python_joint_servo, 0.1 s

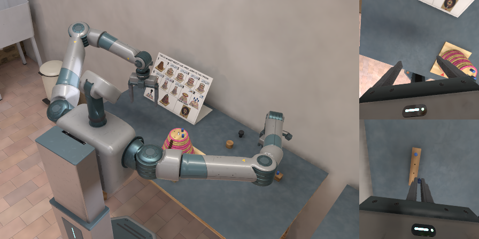R joints 91 65 -94 83 -90 86 -63, 620 -539 113, 1 0 -100, -99 14 -1, 11. L joints 119 32 -106 120 -69 78 104, 484 113 248, 0 0 -100, 36 -93 0, 120. Torso joints 676. Base. Camera -625 -791 1410, 64 39 -67, 55 -83 4
right.servo_j([1.589, 1.126, -1.644, 1.449, -1.567, 1.504, -1.103])
right.gripper.move(0.011)
left.servo_j([2.077, 0.557, -1.857, 2.101, -1.200, 1.360, 1.813])
left.gripper.move(0.120)
torso.move(0.676)
base.move(0.000, 0.000, 0.000)

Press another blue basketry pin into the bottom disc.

right.servo_j([1.639, 1.148, -1.616, 1.703, -1.543, 1.579, -0.871])
right.gripper.move(0.000)
left.servo_j([2.073, 0.557, -1.860, 2.103, -1.207, 1.356, 1.816])
torso.move(0.679)
